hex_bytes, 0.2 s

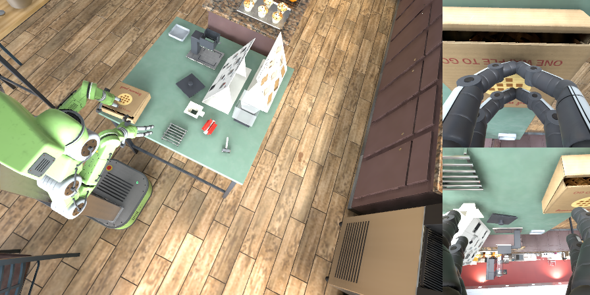R -323 1127 568, 26 70 67, -93 -1 37, 126, tips 18 -73 147, 18 73 147, -18 74 147, -18 -73 147. L -497 1210 750, 14 93 35, -93 1 37, 0, tips 18 5 146, 18 -5 146, -18 -5 146, -18 5 146. Base. Camera 2064, 10 92 37, 99 -11 0

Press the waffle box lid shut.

800800800800800800006800800800800800800800800800800800800800800800800800800FFF800800800800800800800800800800800800800800800
